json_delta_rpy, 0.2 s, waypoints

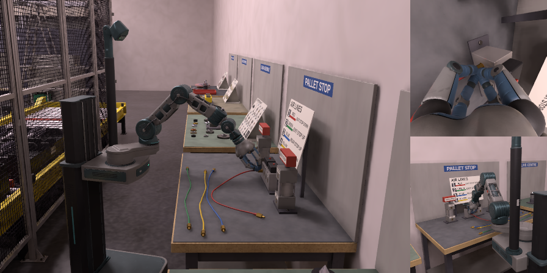R 763 117 71, 60 2 -80, 59 -68 42, 6, tips 0 -15 157, 6 0 156, 0 10 158, -9 0 159. Base. Camera 890 -1670 670, -21 95 -24, 97 22 1

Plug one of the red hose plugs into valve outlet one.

{"arm": {"position": {"x": -2.8, "y": 0.1, "z": -0.1}, "rotation": {"roll": 0.4, "pitch": -0.8, "yaw": -0.4}, "grip": 0.00, "thumb": {"thumb_x": 0.0, "thumb_y": 30.9, "thumb_z": -22.9}, "index": {"index_x": -41.7, "index_y": 0.0, "index_z": -39.8}, "middle": {"middle_x": 0.0, "middle_y": -45.8, "middle_z": -42.9}, "ring": {"ring_x": 47.1, "ring_y": 0.0, "ring_z": -45.0}}}
